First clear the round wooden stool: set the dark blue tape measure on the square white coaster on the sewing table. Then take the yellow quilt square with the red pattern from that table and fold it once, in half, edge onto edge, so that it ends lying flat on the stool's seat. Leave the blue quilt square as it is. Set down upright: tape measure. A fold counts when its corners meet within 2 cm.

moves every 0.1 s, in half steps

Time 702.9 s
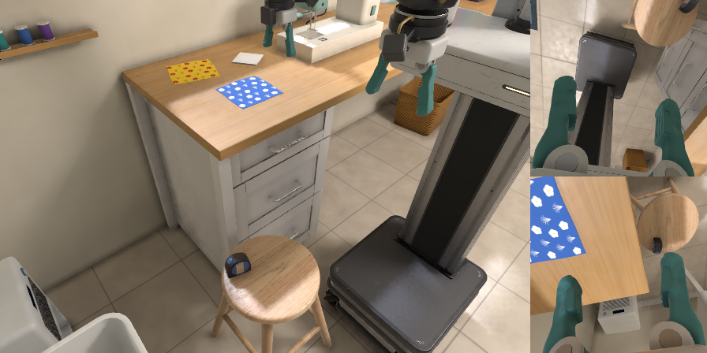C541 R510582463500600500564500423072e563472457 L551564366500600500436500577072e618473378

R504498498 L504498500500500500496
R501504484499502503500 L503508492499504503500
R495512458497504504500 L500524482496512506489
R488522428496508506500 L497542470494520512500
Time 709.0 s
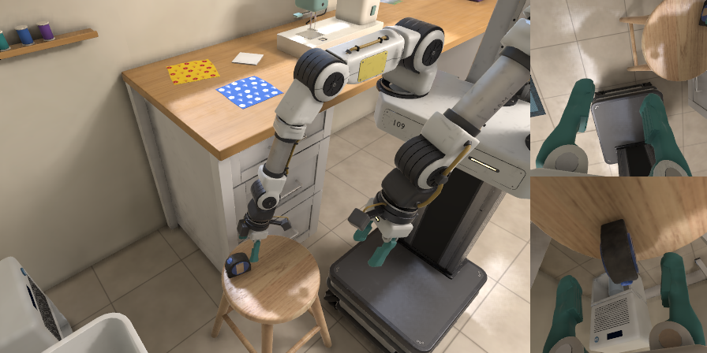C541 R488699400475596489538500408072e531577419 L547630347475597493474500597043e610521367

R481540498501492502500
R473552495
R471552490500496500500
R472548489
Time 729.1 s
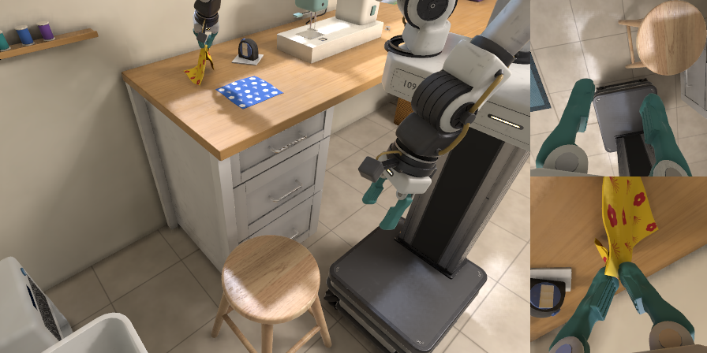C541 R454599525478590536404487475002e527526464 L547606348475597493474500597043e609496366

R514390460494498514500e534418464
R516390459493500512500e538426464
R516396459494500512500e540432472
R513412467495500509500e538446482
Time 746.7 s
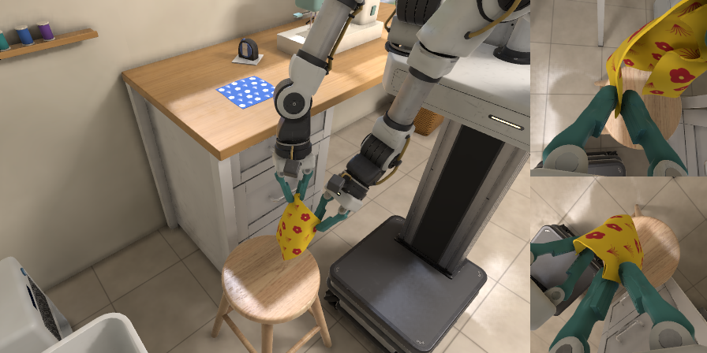C541 R516624374505596471401500483002e551510414 L528639370441574469455501589001e583526381

R504536527463500493500e411526587 L503486496503536479500
R504536527462500494500e410540599 L504486498503536479500
R507538528462500494500e414554608 L505488496506536480500
R506536526462500494500e423566612 L505486497506536480500
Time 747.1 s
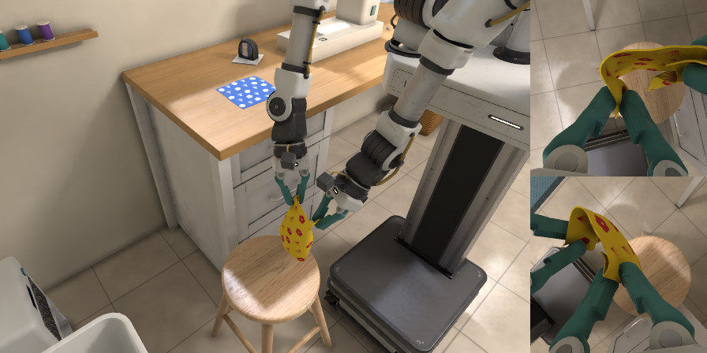C541 R517632379509586450401500483002e534517432 L528637369446583484478504597001e585521376

R506536526462500494500 L505486496505536478500
R504534527462500494500 L504486498505536478500
R504536527461500492500 L503486496505536478500
R506536526462500494500 L503488496506534480500
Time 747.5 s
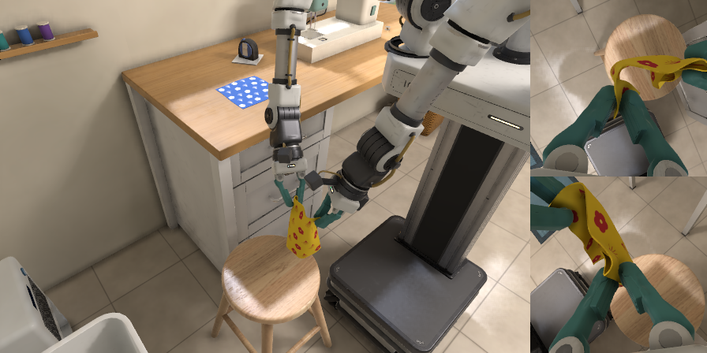C541 R517639384512571430401500483002e524531450 L528635369457590498502503600001e588519370

R506532522469500495500 L505490496505528482500
R505522515477502498500 L505492496503522488500
R504512509488500497500 L504494498501512493500
R504504505 L502496499
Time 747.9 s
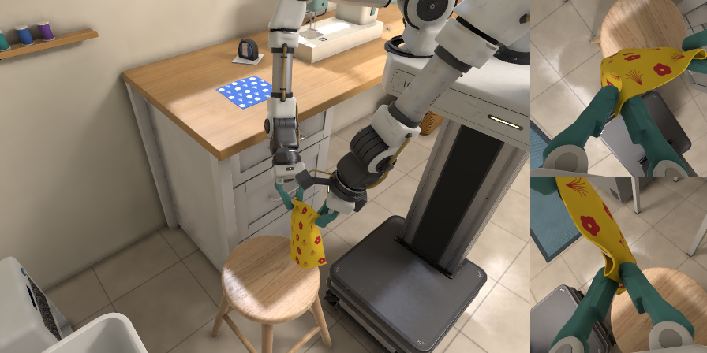C541 R518644387514558419401500483002e522542458 L529633368466594506517500598002e589518366

hold
hold
hold
hold
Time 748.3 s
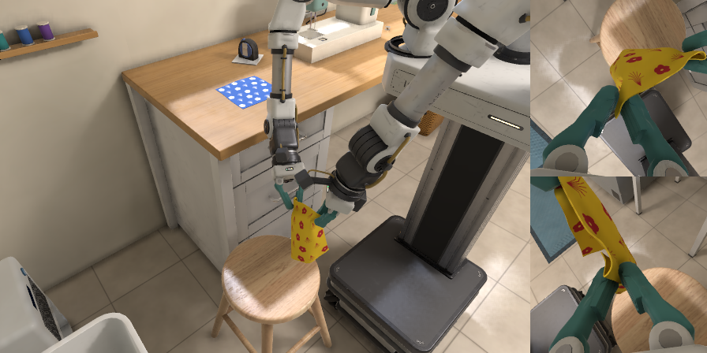C541 R518644388514557419402500483002e522542458 L529633368466594506517500598002e589519367

hold
hold
hold
R502500499500500500527
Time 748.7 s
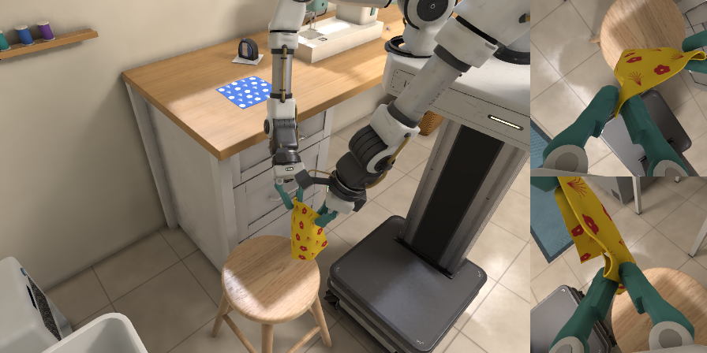C541 R518644388514557419402500483002e522542458 L529633368466594506517500598001e589519367

R503502501500500500540
R501504506500500500540
R499506512501500502540
R495506522501500502540
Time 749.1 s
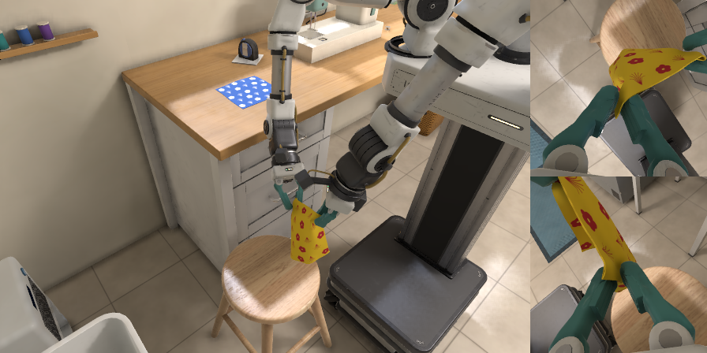C541 R517645389514558419401500483012e522543458 L529633368466594506517500598002e589519367

R494508529500500500532
R494508534
R494506529
R495504522
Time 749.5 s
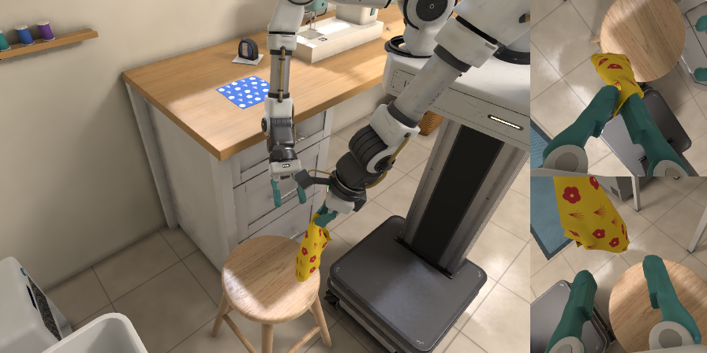C541 R516647394514557419402500483044e522543460 L529633368466594506517500598002e589519367

R498502514
hold
hold
R503498501
